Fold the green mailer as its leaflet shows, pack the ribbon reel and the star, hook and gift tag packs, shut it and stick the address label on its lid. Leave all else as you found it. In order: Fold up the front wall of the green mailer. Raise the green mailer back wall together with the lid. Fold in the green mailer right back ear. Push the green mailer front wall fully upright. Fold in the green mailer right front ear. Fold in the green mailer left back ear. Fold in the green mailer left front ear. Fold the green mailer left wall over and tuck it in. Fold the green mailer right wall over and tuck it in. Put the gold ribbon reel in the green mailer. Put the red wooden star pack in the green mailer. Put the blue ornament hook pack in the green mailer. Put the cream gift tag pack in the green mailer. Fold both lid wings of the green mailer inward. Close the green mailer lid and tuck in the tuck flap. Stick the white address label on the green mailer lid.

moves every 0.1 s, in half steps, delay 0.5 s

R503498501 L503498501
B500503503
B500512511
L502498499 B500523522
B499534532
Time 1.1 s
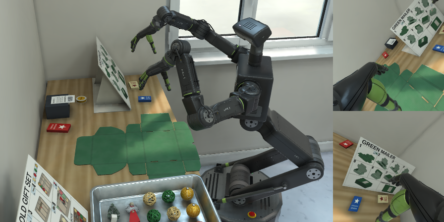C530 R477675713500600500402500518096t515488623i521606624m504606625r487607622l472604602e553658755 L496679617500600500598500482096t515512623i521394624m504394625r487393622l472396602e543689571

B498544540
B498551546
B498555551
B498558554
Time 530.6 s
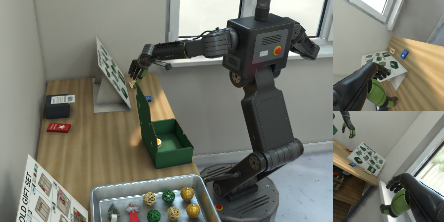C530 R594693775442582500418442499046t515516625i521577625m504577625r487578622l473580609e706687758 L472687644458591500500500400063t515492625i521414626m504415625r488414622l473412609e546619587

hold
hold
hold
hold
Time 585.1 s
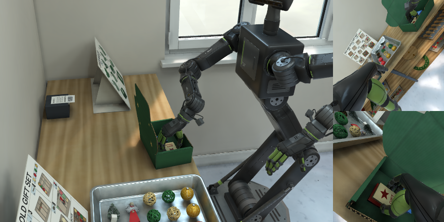C530 R514734580500600500406500467044t515517624i521576626m504576625r487576622l473573609e535681666 L609694499501598482600500501096t515512623i521394624m504394625r487393621l472396602e686611546

hold
Rr501497499
Rt501519496i500489498
Rt500509499i500495500m500498500r500499500
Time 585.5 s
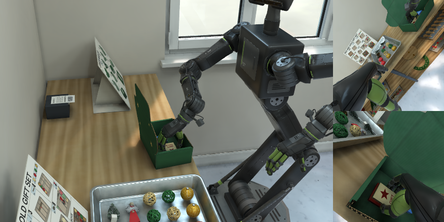C530 R514734580500600500406500467044t515517624i521576625m504576625r486576622l473573609e536682666 L609694499501598482600500501096t515512623i521394624m504394625r487393621l472396602e686611546

Rt500499500i500501500m500501500r499500500
Rt500498500i500502500m500503500r499503500l500503500
Rt500496500i500504500m500504500r500505500l500505500
Rt500492500i500509500m500509500r500510500l500511500
Rm500506500r501507500
Rt500495500i500505500m500504500
Rt500499500i500501500l500503500
hold
Rl500503500
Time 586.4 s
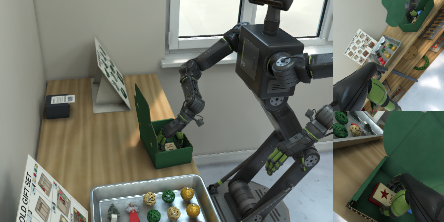C530 R514734580500600500406500467051t515513624i521580626m504580625r486580622l473577609e536682666 L609694499501598482600500501096t515512623i521394624m504394625r487393621l472396602e686611546

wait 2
R501478502
R501456502502500499500e484468495
R500432504504500500500e474446493
R500416509508498503500
R501412520512496505500e475436495
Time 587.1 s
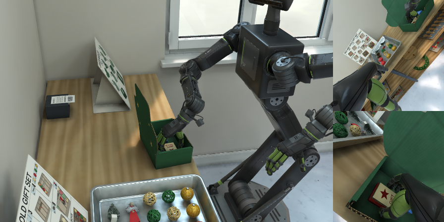C530 R514734580500600500406500467063t515508624i521586626m504585625r487586622l473588609e536682666 L609694499501598482600500501096t515512623i521394624m504394625r487393621l472396602e686611546

R504416530514496506500e472426498
R506426544520494512500
R513440556522492516500
R517450570522490518500
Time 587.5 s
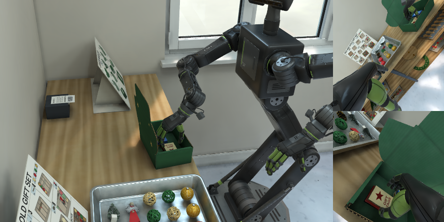C530 R514723580499600502406500467063t515508624i521586626m504585625r487586622l473588609e532676665 L609694499501598482600500501096t515512623i521394624m504394625r487393621l472396602e686611546

R520462575520490517500e484466530
R515476566516494514500
R512486550512496510500
R507496528
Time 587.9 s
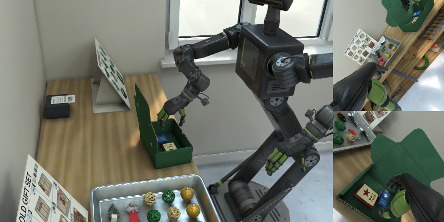C530 R515708586493599512407498463063t515508624i521586626m504585625r487586622l473588609e527662666 L609694499501598482600500501096t515512623i521394624m504394625r487393621l472396602e686611546

hold
R499498503502500499500
hold
Lt509505498i501495498m500492498r500492497l498497498
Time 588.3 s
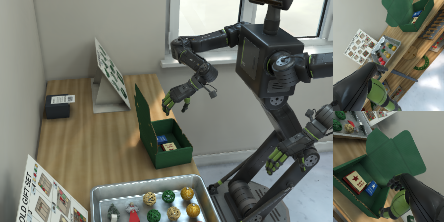C530 R518699602479594525410491457063t515508624i521586626m504585625r487586622l473588609e523655673 L609694499501598482600500501096t515512623i521394624m504394625r487393621l472396602e686611546

R501500502 Lt508514495i502496499m500491498r499491497l497498499
Lt507515494m501491498r498491497l496498499
Lt505511495i502496498m501491497r498492496
Lt508508496m500491497r498492496l498498499
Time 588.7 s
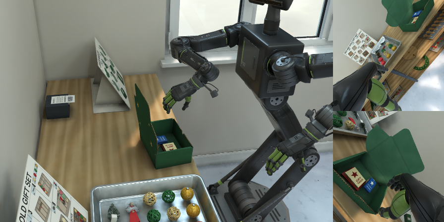C530 R519699605478594527411492456063t515508624i521586626m504585625r487586622l473588609e523655675 L609694499501598482600500501096t515512623i521394624m504394625r487393621l472396602e686611546

Lt508507495i501497498m500491496r499492496l499498498
Lt509507495i501495497m500491496r499492495l499498498
Lt507507495i501494497m500491496r499492495l499498498
Li501492496m500493497r499492495l499497498
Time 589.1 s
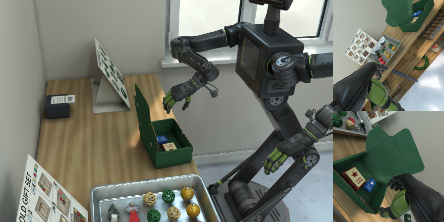C530 R519699605478594527411492456063t515508624i521586626m504585625r487586622l473588609e523655674 L609694499501598482600500501096t523520620i522391623m504385624r486385619l469395602e686611546

Lt508502497i500492496m500494497r499492495l499497498
Lt509503496i500493496m500495498r499493494
Lt509502496i500495496m500496498r499493494l499497498
Lt509501497i500496498m500497499r499493494
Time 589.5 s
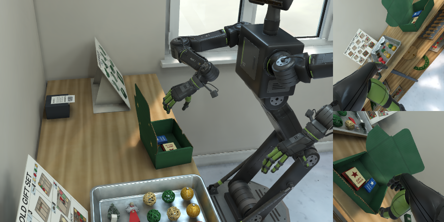C530 R519699604478594527411492456063t515508624i521586626m504585625r487586622l473588609e523655674 L609694499501598482600500501096t534530614i524386620m504373619r484374613l468394602e686611546

Lt507501497i501495496m500497498r500494494
Li501494495r500495495l499498498
Lt508502496m500497499l499498498
L502498504t508500496i501494495
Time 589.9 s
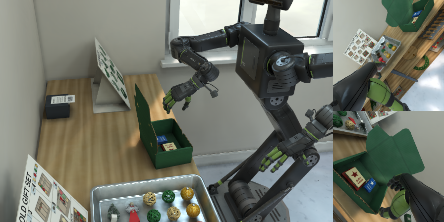C530 R519699604478594527411492456063t515508624i521586626m504585625r487586622l473588609e523655674 L609694499501598482600500501096t544531611i524376615m504365615r483364606l467393601e686611546

Lt508501495i501493494m500498499
Lt506504494i500493494m500497498
Lt502502498i500494494m500497498
Lt502500499i500495495
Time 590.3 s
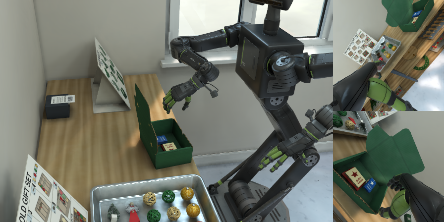C530 R519699604478594527411492456063t515508624i521586626m504585625r487586622l473588609e523655674 L609694499501598482600500501096t552531609i525372611m504362613r483357599l466390599e686611546

R499498503497502499500 Lt505500498
R496500506490504498500 Lt506500496
R496500509483508497500 Lt505501496
R492502511477512494500 L499496503t506503494
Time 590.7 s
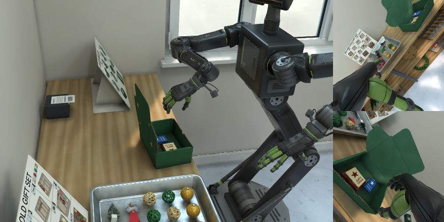C530 R519699604478594527411492456063t515508624i521586626m504585625r487586622l473588609e523655674 L610694500501598482600500501096t562531605i526364604m504359612r482355598l466391599e686611546

R490502512472514494500 Lt504501497
R488500513470514495500 Lt504500497
R490500512472514494500 Lt507500495
R488500513472514494500
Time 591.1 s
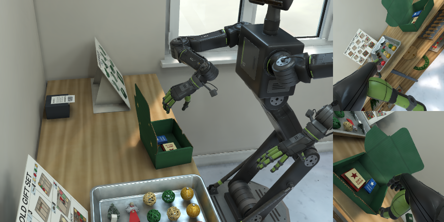C530 R518699605479595523410490458063t515508624i521586626m504585625r487586622l473588609e523656676 L610694499501598482600500501096t568528603i526359600m504356611r482355598l466391599e686611546

R488498513470514495500e502518539
R488498513470514495500 Lt506501494
R487496513472514494500 Lt507501493
R487496513471514492500 Lt508501492
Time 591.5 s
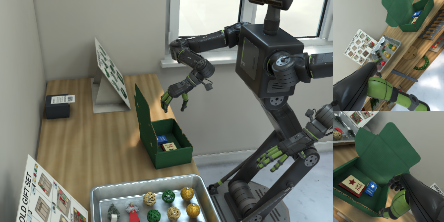C530 R516700606485599505405487470063t515508624i521586626m504585625r487586622l473588609e523661683 L609694500501598482600500501096t574529599i526359599m504356611r482355598l466391599e686611546

R487496513471514492500 Lt507500492
R488496513470514495500 Lt507501492
R488494513470514495500 Lt506501492
R487494513472514494500e511516535
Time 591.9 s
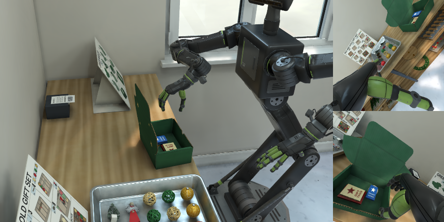C530 R514700607488599488403486482063t515508624i521586626m504585625r487586622l473588609e523665692 L609694499501598482600500501096t581525596i526359599m504356611r482355598l466391599e686611546

R485494514472514494500 Lt504502492
R485494514470514495500 Lt505500492
R485492514470514495500 Lt505499494
R483492515472514494500 Lt502499498
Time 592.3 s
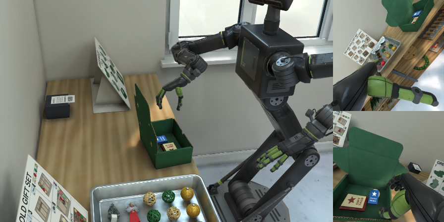C530 R511699609491593465401489496063t515508624i521586626m504585625r487586622l473588609e526671700 L610694499501598482600500501096t592521588i526359599m504356611r482355598l466391599e686611546

R484492517472514494500 Lt502499497
R484492517470514495500 Lt504499494
R484490517470514495500e520514530 Lt503499497
R482490518472516494500 Lt502499498
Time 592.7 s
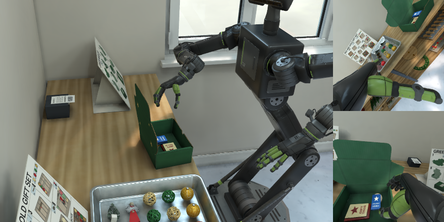C530 R508697611490584447401494509063t515508624i521586626m504585625r487586622l473588609e529675708 L610694499501598482600500501096t598522578i526359599m504356611r482355598l466391599e686611546

R481488521472516494500 Lt503499495
R481490521470514495500 Lt504500493
R483490520470514495500 Lt504499494
R483490520470514493500 Lt503499495
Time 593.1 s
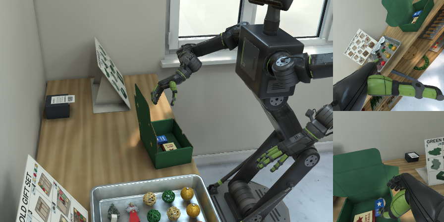C530 R504695614488572431402502520063t515508624i521586626m504585625r487586622l473588609e533680715 L610694499501598482600500501096t603519574i526359599m504356611r482355598l466391599e686611546

R481490521470514495500e521512523 Lt503501492
R480490523472514494500 Lt504501489
R481490521475512495500 Lt504499491
R486492516480510496500 Lt504497492
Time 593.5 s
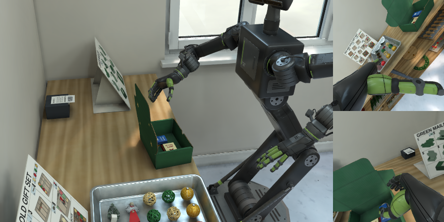C530 R500692617482556419405511529063t515508624i521586626m504585625r487586622l473588609e538683721 L610694499501598482600500501096t607515570i526359599m504356611r482355598l466390599e686611546

R492494511487506497500 Lt504497492
R496496506 Lt503497491
Lt503498491l499498498
Ll499497498
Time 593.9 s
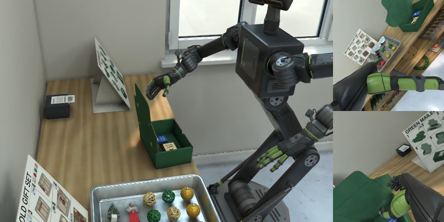C530 R496689621475539411409523535063t515508624i521586626m504585625r487586622l473588609e543686726 L610694500501598482600500501096t612513562i526359599m504356611r482355598l466390599e686611546

hold
Rt517484499i500504501m500516500r500513500l500512495 Lt502498493
Rt517478497i501518497m500519499r500518498l499515494 Lt502497492l499497498
Rt516473494i502518497m501519499r499518497l497512495 Lt502497491
